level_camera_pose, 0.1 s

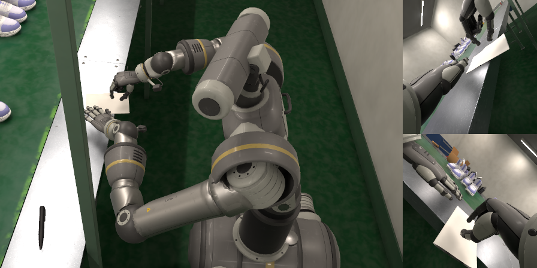R -178 1055 1141, -33 94 -6, -93 -34 -16, 10, tips 13 24 104, 13 55 105, 5 37 62, -8 34 56, -18 33 50. L -212 1102 1021, -26 93 25, 57 36 -74, 25, tips 46 -87 62, 23 -120 81, 3 -129 86, -15 -121 82, -33 -104 71. Camera 1910, 8 73 68, 99 -11 0
R455764535467594494407466484010t500500500i500500500m500500500r500500500l500500500 L447775505474593525557536426025t500500500i500500500m500500500r500500500l500500500

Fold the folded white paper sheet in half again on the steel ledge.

R462764540451587492414450487010i499500500l500499500 Lm500501500r500501501
